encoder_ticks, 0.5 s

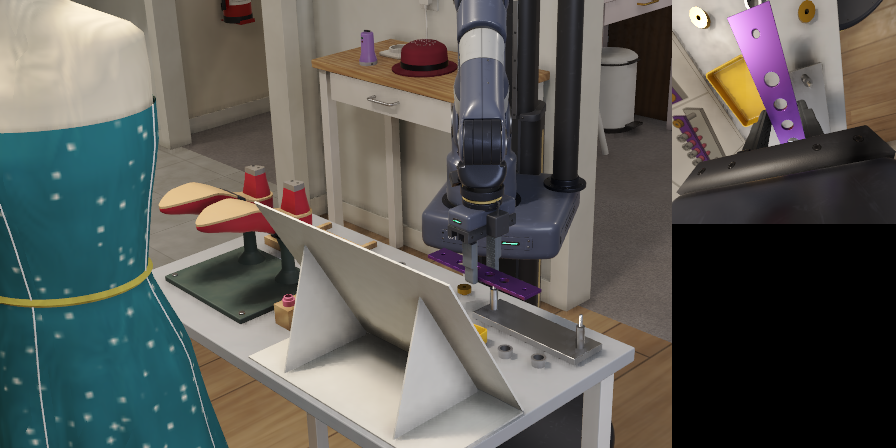R joints -14 37 81 0 62 -46, 524 115 907, 0 0 -100, -87 50 0, 40. Torso joints 455. Camera 2017 480 1663, -85 -35 -40, -36 93 -6
1890,2472,2972,2047,2748,1525,40,455

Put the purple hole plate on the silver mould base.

1800,2505,2926,2047,2761,1614,30,455
